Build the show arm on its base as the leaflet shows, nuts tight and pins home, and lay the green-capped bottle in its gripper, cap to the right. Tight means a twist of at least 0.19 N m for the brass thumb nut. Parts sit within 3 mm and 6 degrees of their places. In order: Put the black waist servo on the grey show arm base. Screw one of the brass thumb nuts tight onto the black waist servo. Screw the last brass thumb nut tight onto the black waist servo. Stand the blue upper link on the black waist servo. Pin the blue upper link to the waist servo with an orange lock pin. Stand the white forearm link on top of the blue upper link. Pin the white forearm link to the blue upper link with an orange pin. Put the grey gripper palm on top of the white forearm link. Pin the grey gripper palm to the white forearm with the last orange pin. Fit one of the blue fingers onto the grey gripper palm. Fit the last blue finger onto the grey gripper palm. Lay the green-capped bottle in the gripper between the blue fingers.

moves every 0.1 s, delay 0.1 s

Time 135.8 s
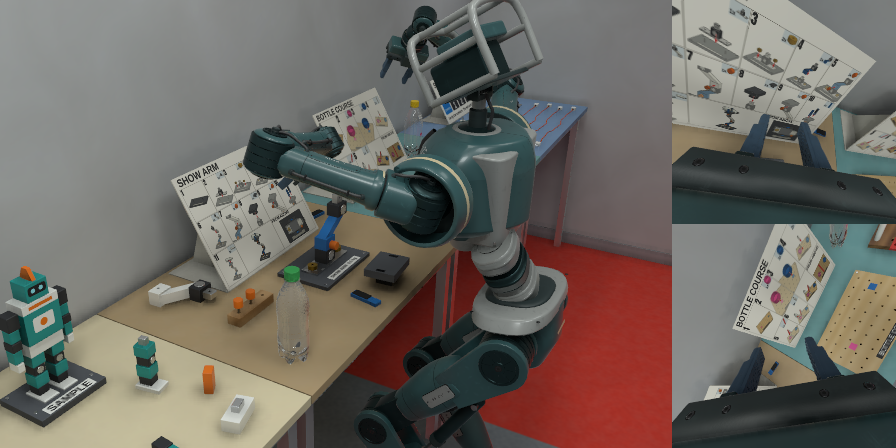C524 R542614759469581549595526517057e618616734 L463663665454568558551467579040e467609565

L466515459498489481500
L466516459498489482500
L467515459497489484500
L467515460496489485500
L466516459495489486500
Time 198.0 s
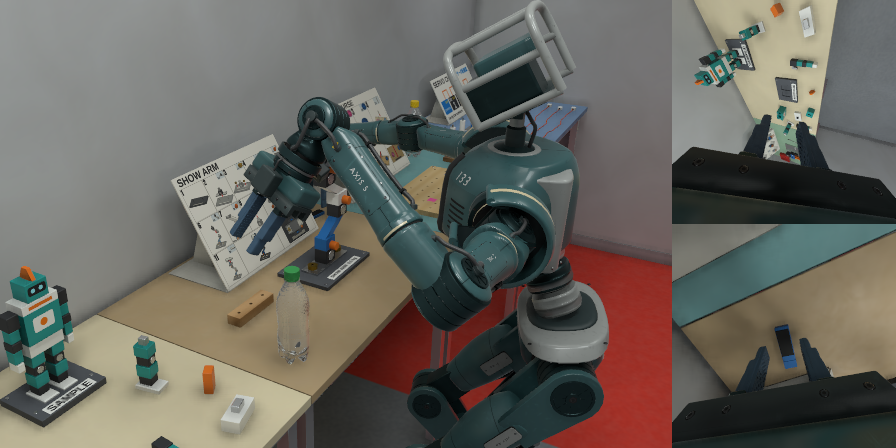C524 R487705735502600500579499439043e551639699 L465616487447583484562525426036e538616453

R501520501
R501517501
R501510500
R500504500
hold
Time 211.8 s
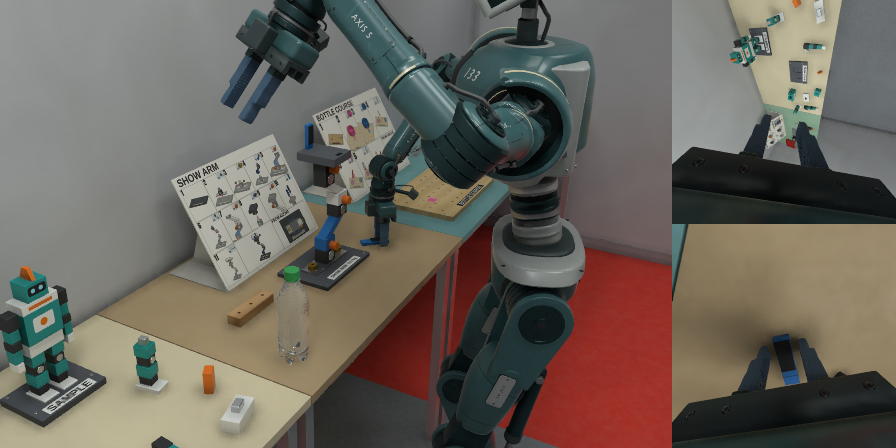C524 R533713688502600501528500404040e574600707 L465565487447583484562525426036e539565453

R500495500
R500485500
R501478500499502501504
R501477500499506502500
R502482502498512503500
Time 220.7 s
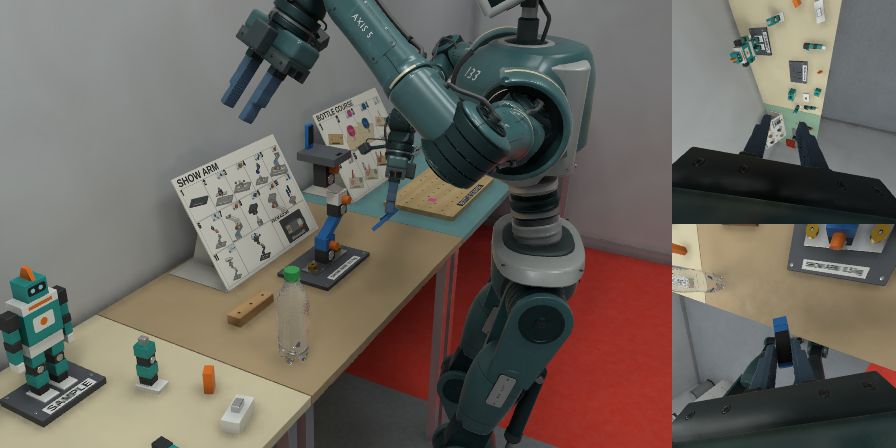C524 R530662628486592464506537592021e574587709 L465565487447583484562525426036e539565453

R484451503501505477500
R478454510502506478500
R474459516503506479500
R471462522504506480500
R470464525504507481500e476485486
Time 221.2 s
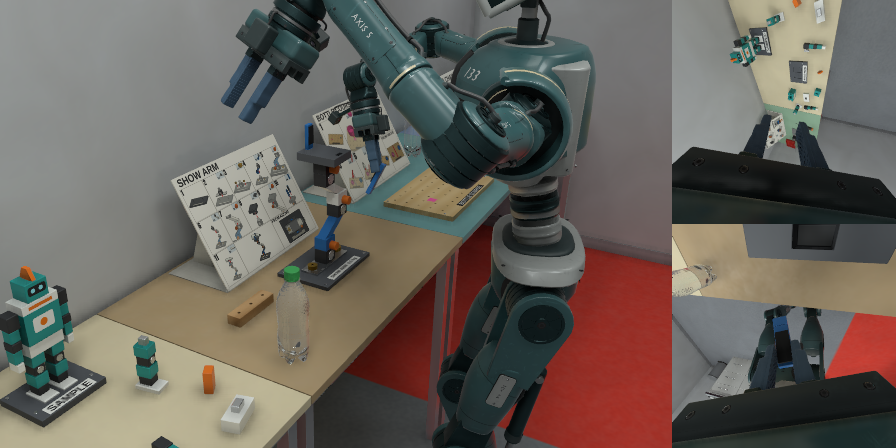C524 R521638631521592467528527592021e560576704 L465565487447583484562525426036e539565453

R470465526504507481500e475484484
R471467526504506482500
R473471523504505484500
R475476519504504486500
R480488515503504489500
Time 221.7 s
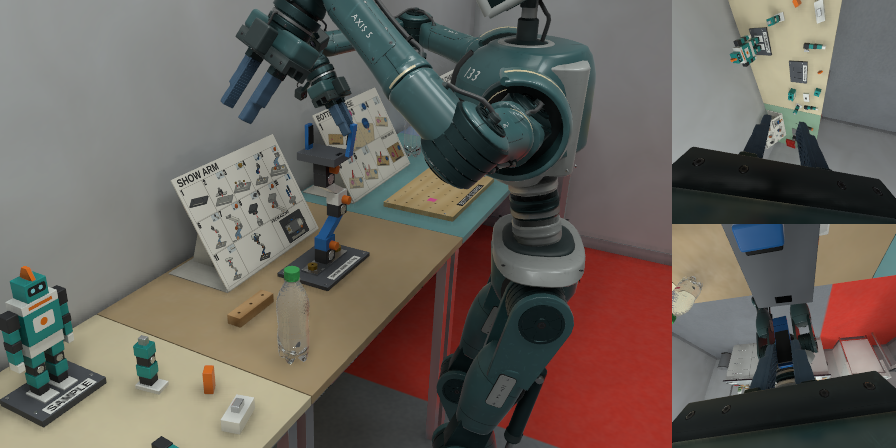C524 R505618645549581469545507589021e545569694 L465565487447583484562525426036e539565453

R486501512503503492500
R493511507502501495500
R498514503
R500510501
R500505500
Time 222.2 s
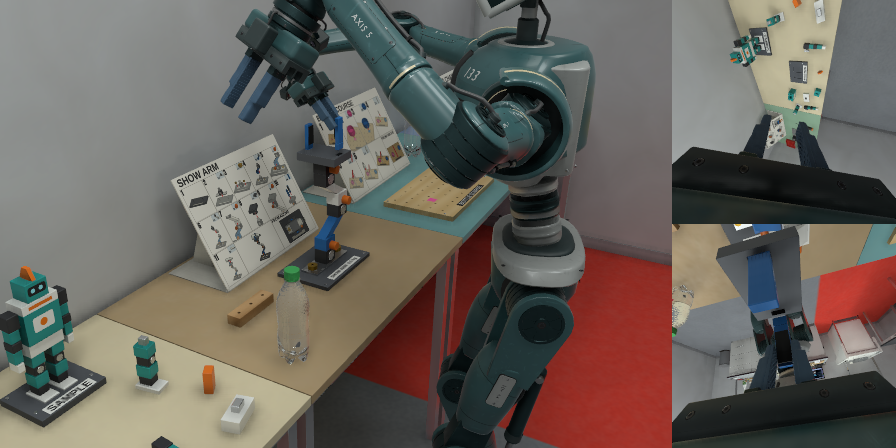C524 R500620650557577470548500588021e540572691 L465566487447583484562525426036e539565453

R500502500500501500500
hold
R499500500
hold
hold
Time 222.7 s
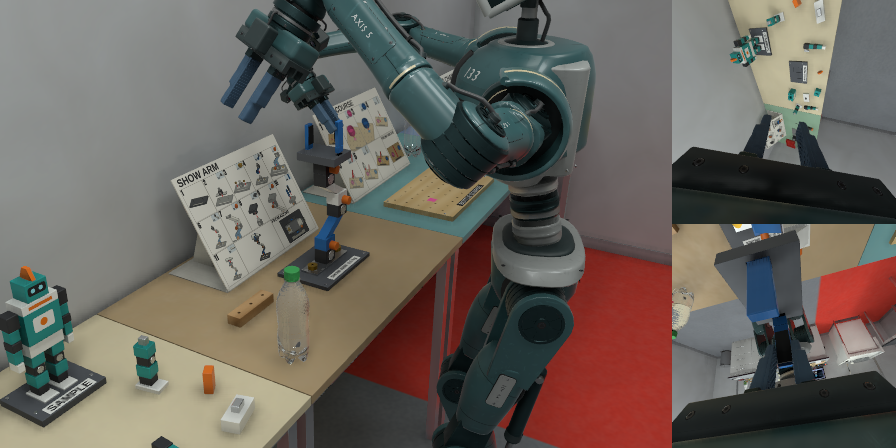C524 R500621650556577469548500587021e540572691 L465565487447583484562525426036e539565453

R501502499500500501500e502496501
R501505499501501502500
R501507500
R501509500
R500509500
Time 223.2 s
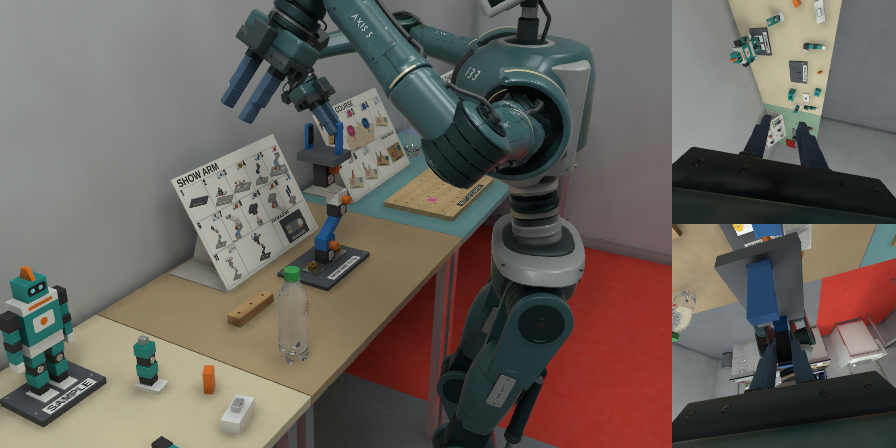C524 R500623649555578469549500587021e541571691 L465565487447583484562525426036e539565453

R500508501
R500505500
R500503500
hold
hold
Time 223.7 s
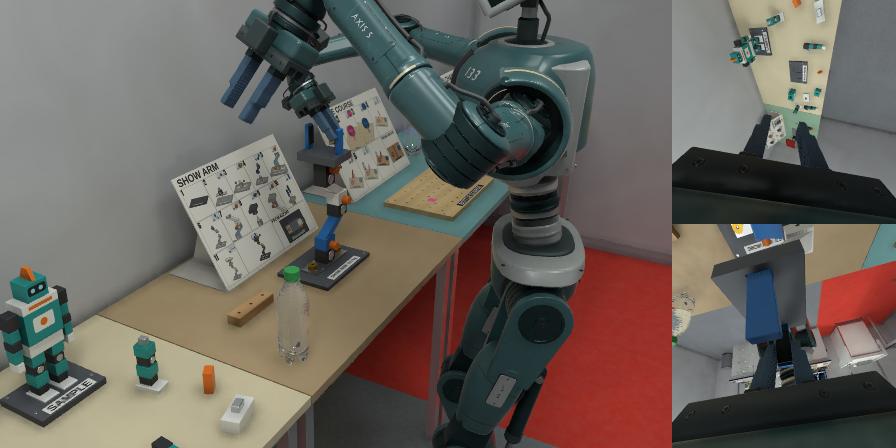C524 R500626649555578469549500587021e541573691 L465565487447583484562525426036e539565453

hold
hold
hold
R500501501500500500515
hold
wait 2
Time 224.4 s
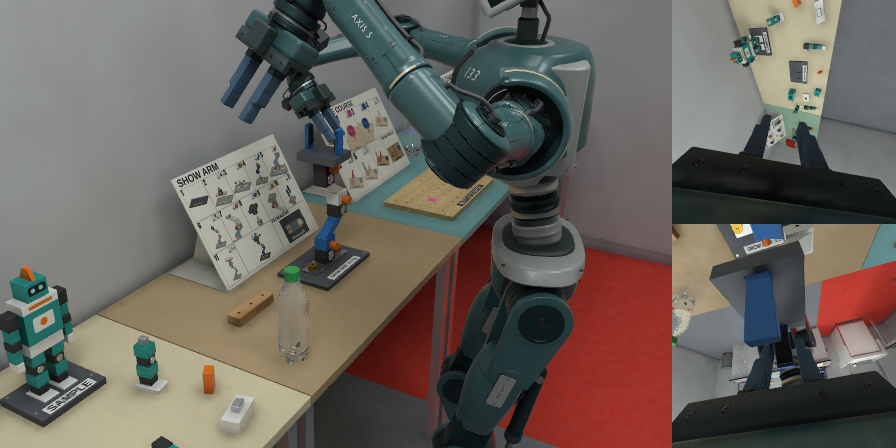C524 R500627650555578469549500587035e541573691 L465566487447583484562525426036e539565453

R497495501
R491487504
R487480504499499501540
R486476499497499503540
R489476486494498507540e498489496
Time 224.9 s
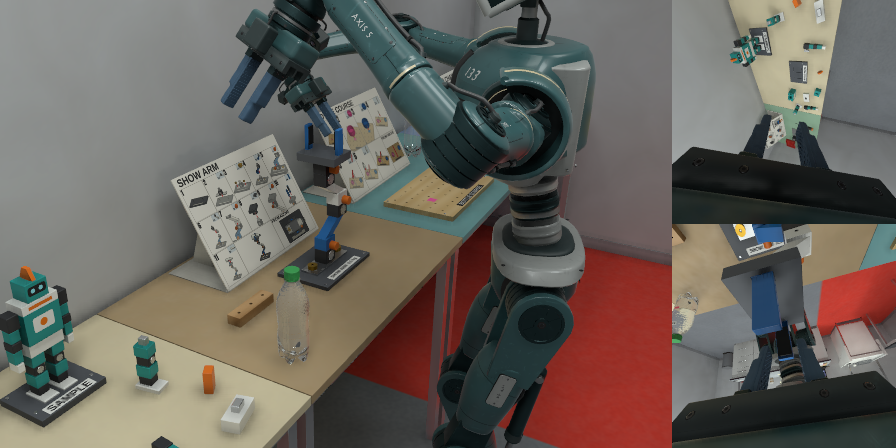C524 R497622651555578469549500587038e539572690 L465565487447583484562525426036e539565453

R493478470491496513540e504488501
R497482456488495517540e507494505
R499486449487495519500e507498506
R499491447488495520500e505498504
R499494444489494522500e501500501
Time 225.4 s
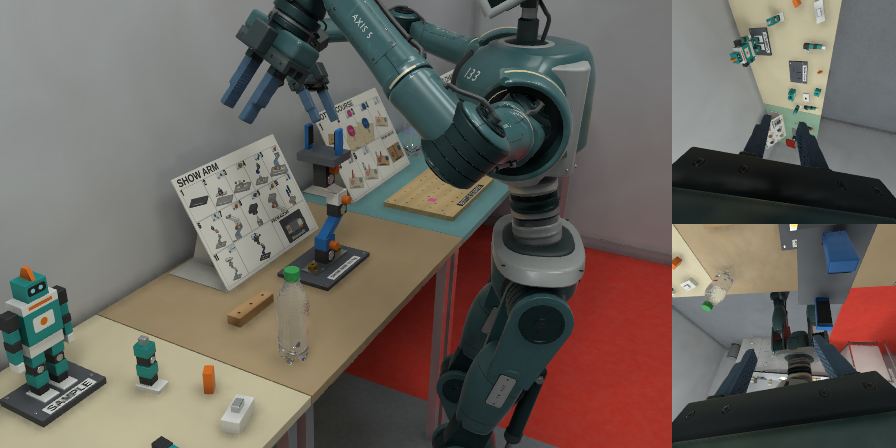C524 R493611631535583457537530588088e541568690 L465565487447583484562525426036e539565453

R499496444490494522500e499500499
R499498444490494522500e496502497
R499500445490494523500e494503495
R499504444491494524500e492504493
R498511447492494525500e491505492
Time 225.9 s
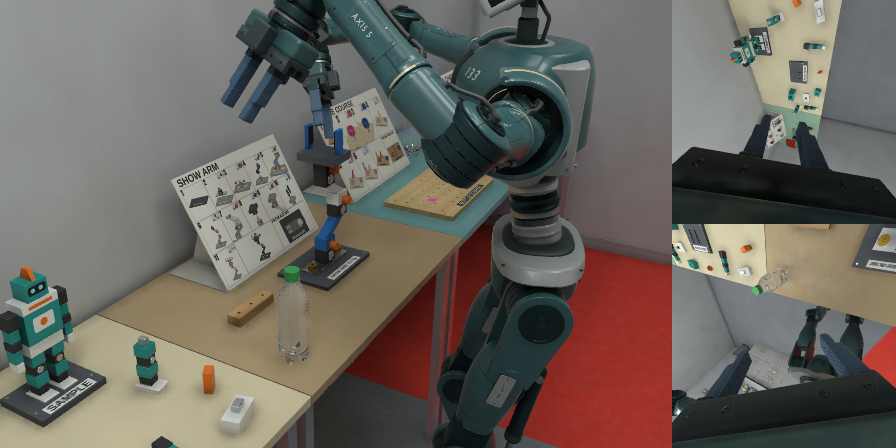C524 R492609604509584446513553584096e539568689 L465565487447583484562525426036e539565453

R498521451492494527500e490508491
R497531458493495528500
R497538466495495529500
R497542474497496526500e490509490
R499543482498496523500e491522491
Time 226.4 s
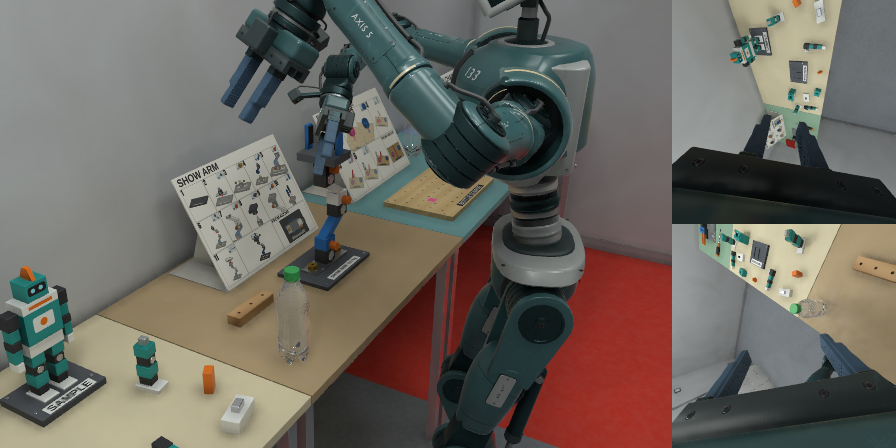C524 R491620580476573436476559577096e534572684 L465565487447583484562525426036e539565453

R499542486499497521500e496552497 Le500499500
R498545489500498521500e503573498
R497548489501499522500e509576494
R497550488502500524500e516576490
R497550488503500525500e523573486
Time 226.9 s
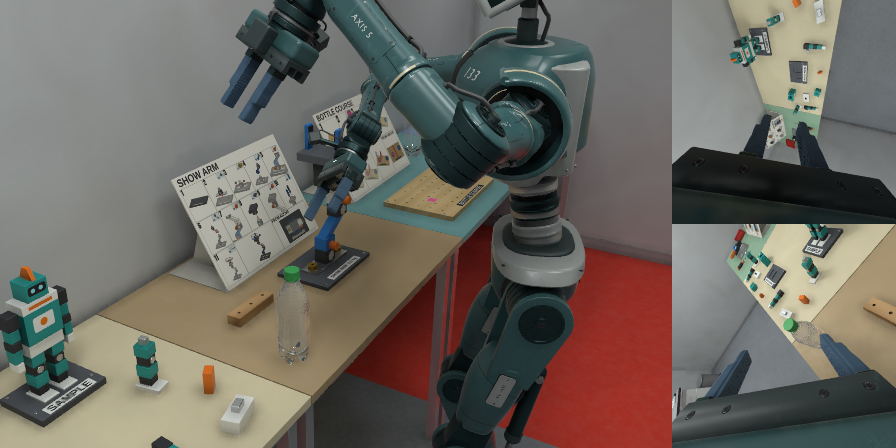C524 R490643572453558434450545574096e533598680 L465566487447583484562525426036e539565453

R497551490504501525500
R498550489504501525500
R498550488505502524500
R497548487505502523500
R492541486504502518500
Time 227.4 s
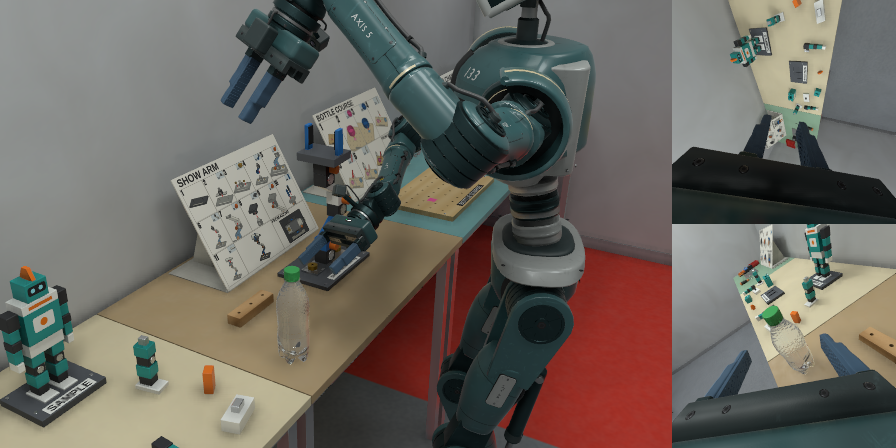C524 R489668565431537437437514577096e548633670 L465565487447583484562525426036e539565453

R488533484503501513500
R486521485502501507500
R488513488
R491505493
R496502497
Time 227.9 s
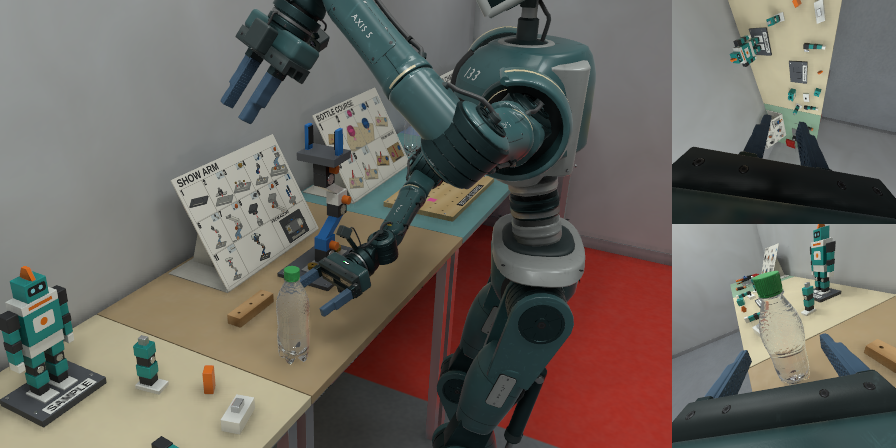C524 R483682558424525440438497578096e557647655 L465565487447583484562525426036e539565453

hold
hold
hold
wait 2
R493502494
R486503488500500501500
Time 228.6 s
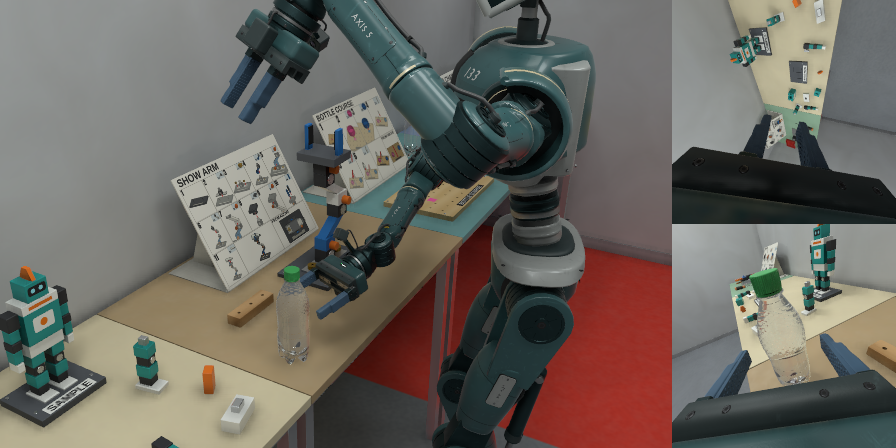C524 R481683556424525440438497578096e556647652 L465565487447583484562525426036e539565453

R484504486
R487504489
R492502494
R496501497
hold
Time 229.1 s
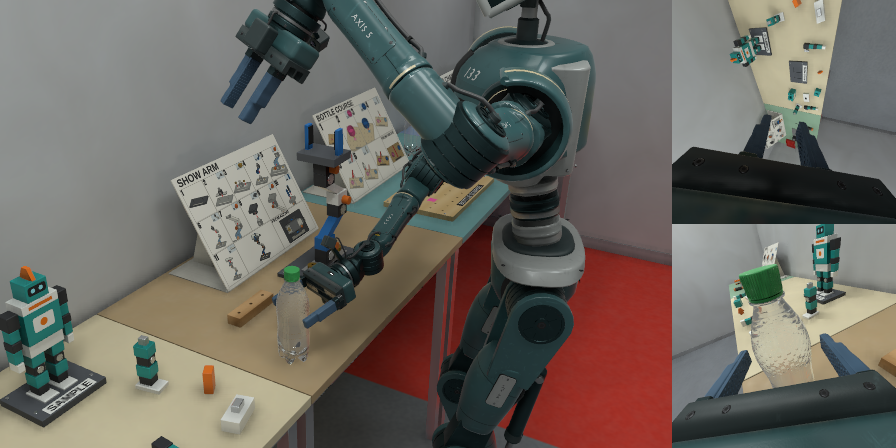C524 R476684551424524440438497578096e554647645 L465565487447583484562525426036e539565453

hold
R500500501500500500460
R500500501500500500460
R500500500500500500460
R500500500500500500460
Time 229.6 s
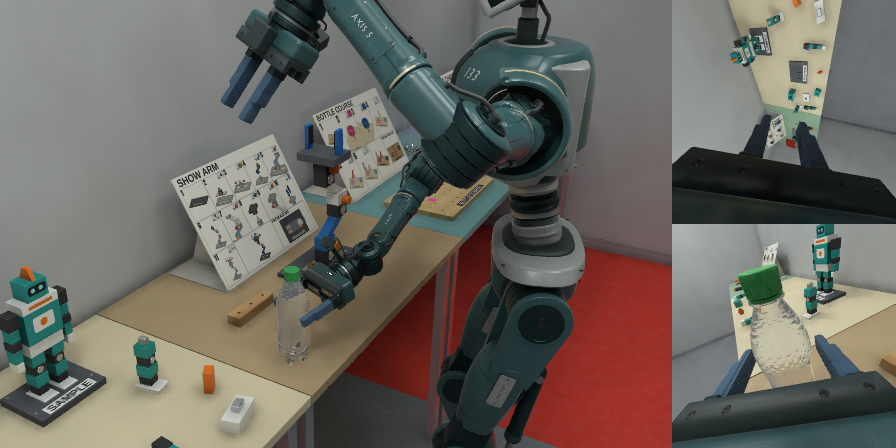C524 R476684551424524440438497578078e554647645 L465565487447583484562525426036e539565453

R500500500500500500460
R500501500500500500460
R500499500500500500490
R500491500500500500490
R500483500500500500490
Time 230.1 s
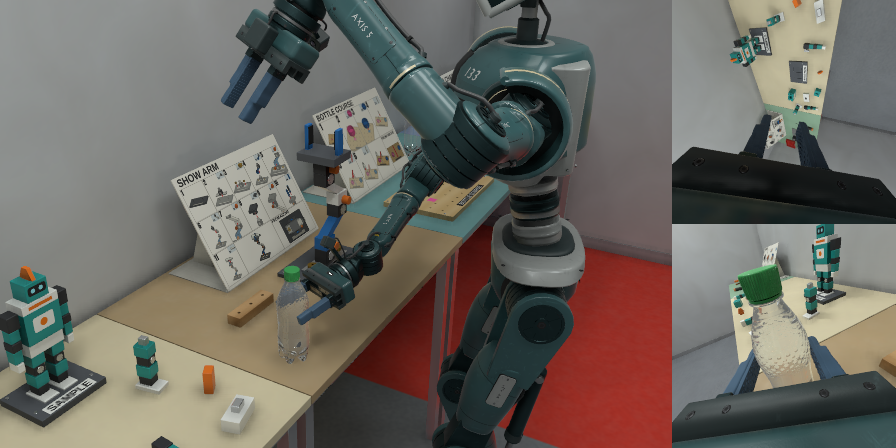C524 R476684551424524440438497578064e554647645 L465566487447583484562525426036e539565453

R500478499
R500482499
R500489499
hold
hold
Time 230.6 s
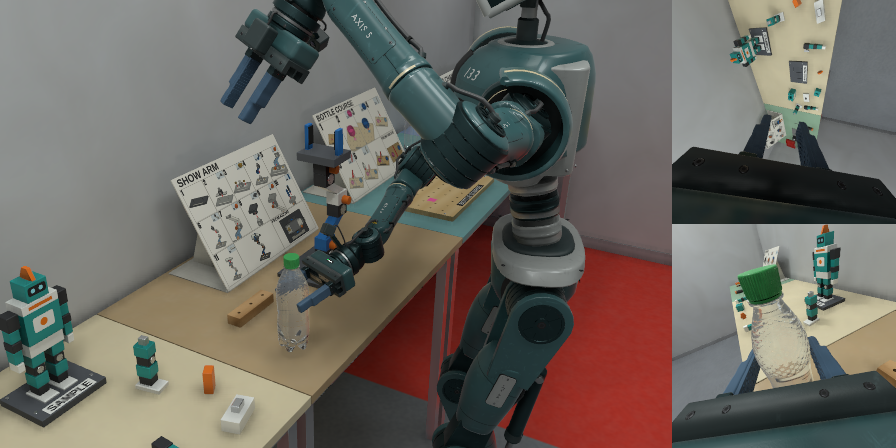C524 R476677551424525440438497578064e550644649 L465566487447583484562525426036e539565453

hold
hold
hold
R500498500
hold
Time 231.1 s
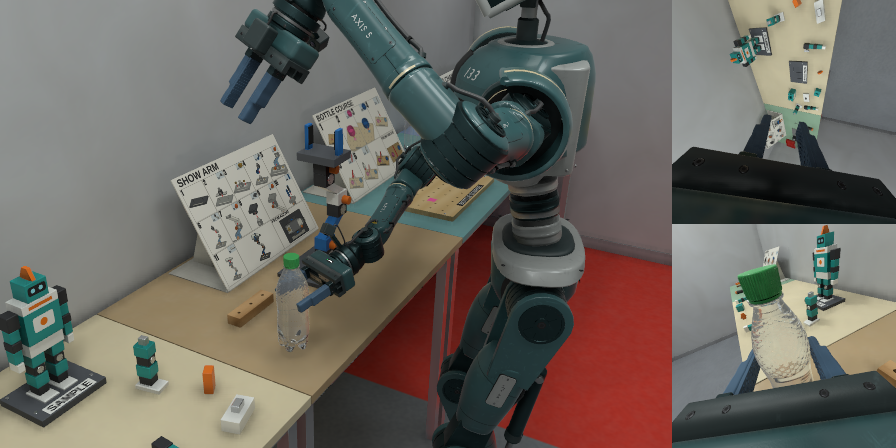C524 R476677551424524440438497578064e550644649 L465566487447583484562525426036e539565453

hold
hold
R502492507497502495500
R505484515494504490500
R507476523491506484500
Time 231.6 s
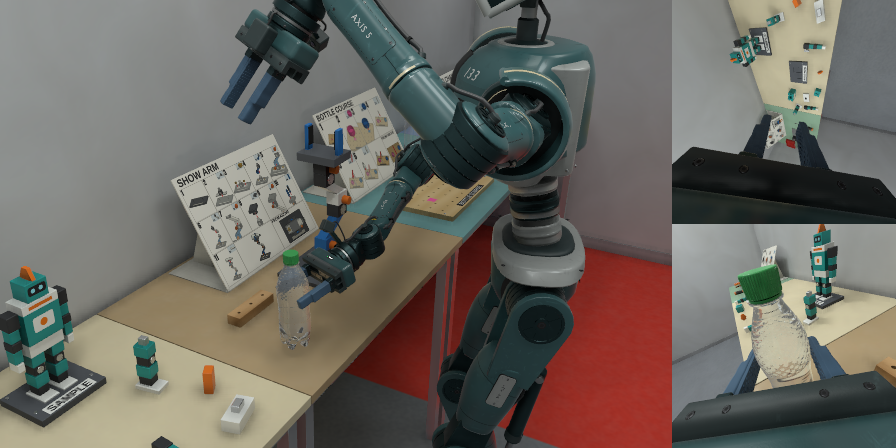C524 R476675553424527441439502579064e549643650 L465566487447583484562525426036e539565453

R508471528488508479500
R509467532486510476500
R510466533486511476500
R510465533486511476500
R510465533486512476500
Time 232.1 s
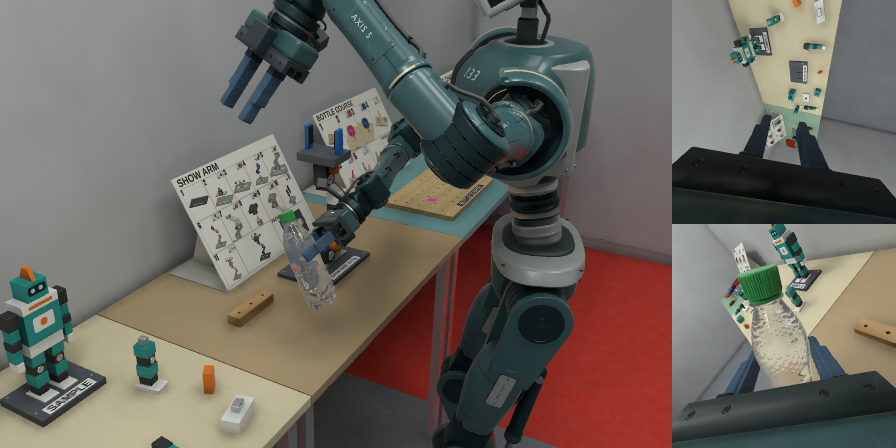C524 R480660569429544445462541583064e545632668 L465566487447583484562525426036e539565453

R510465533487513477500
R510465533488514477500
R510464533488516477500
R510465533489517477500
R510464533489518477500
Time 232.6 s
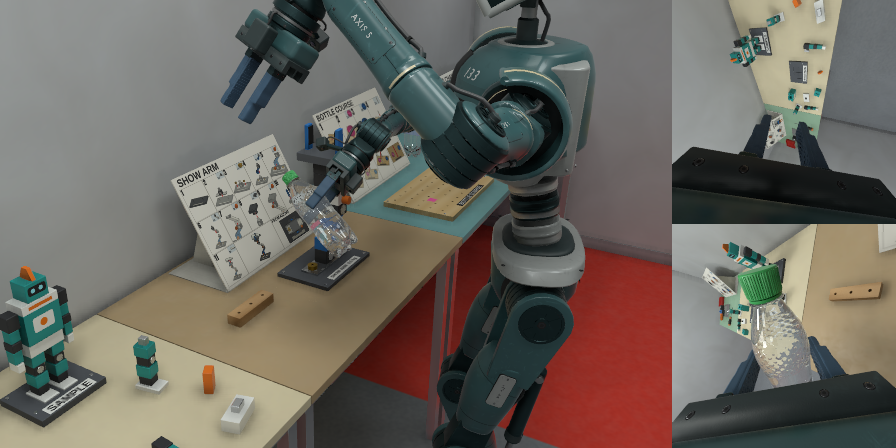C524 R486643587438561451506566575064e546620683 L465566487447583484562525426036e539565453

R510464533490518478500
R510464533491519478500
R510464534491520478500
R509464535492521479500
R509465536492521480500
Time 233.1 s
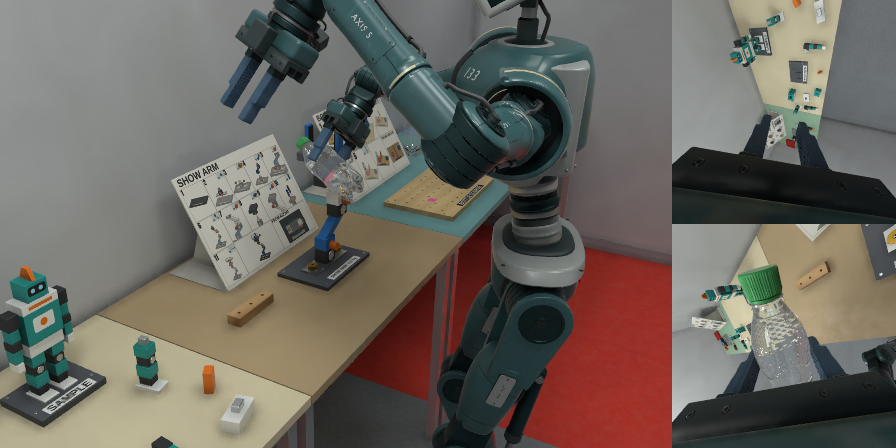C524 R492625605451577458556564552064e549607692 L465566487447583484562525426036e539565453

R509466537493522480500
R510468538494523480500
R509469539495524481500
R507472540496524482500
R504477542496525482500
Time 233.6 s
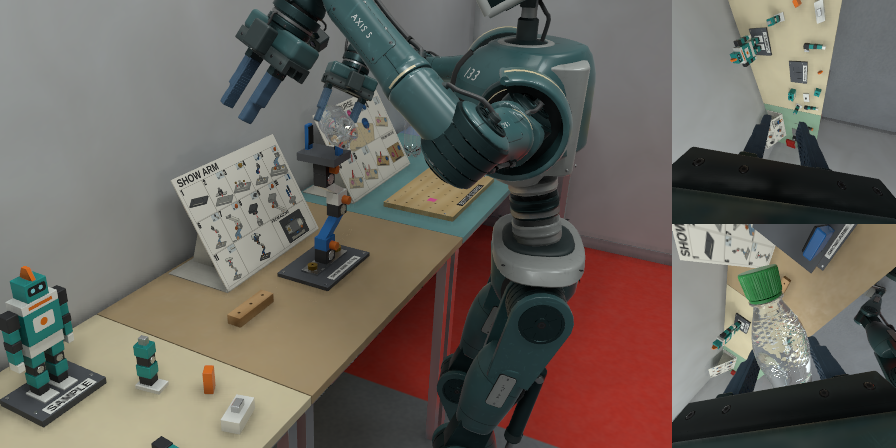C524 R498609625465588467589542516064e553596699 L465566487447583484562525426036e539565453

R502484543497525482500
R498492545498526483500
R495500547499526484500
R494508546499525485500e511494506
R494513542500523486500e511497506
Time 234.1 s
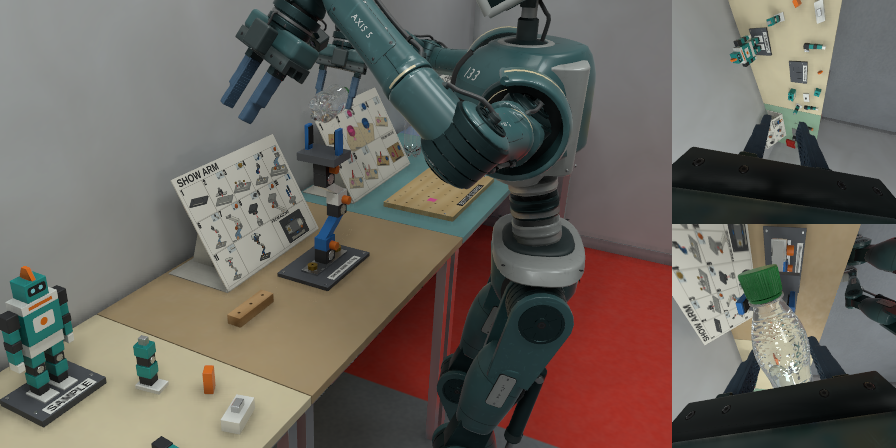C524 R498606650482596477594509468064e559589704 L465566487447583484562525426036e539565453

R496520529500516490500
R497525517500509495500
R499525507500504498500
R500518502
R500509500
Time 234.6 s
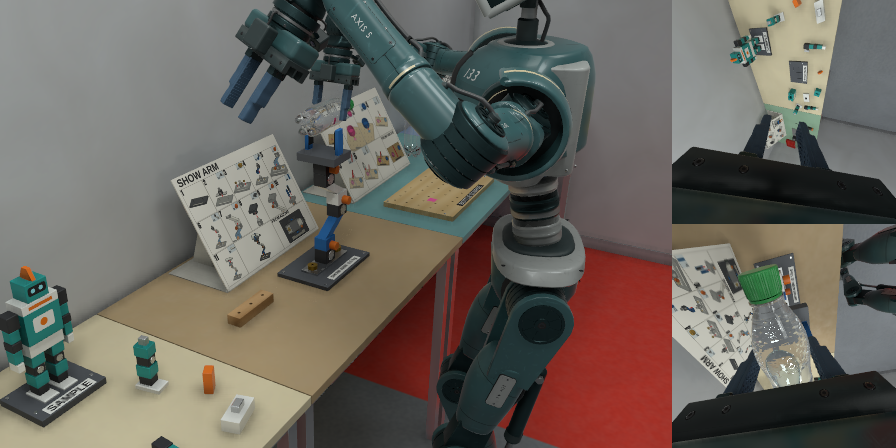C524 R497617659489597479588500452064e563591705 L465565487447583484562525426036e539565453

R500502500
hold
hold
hold
hold
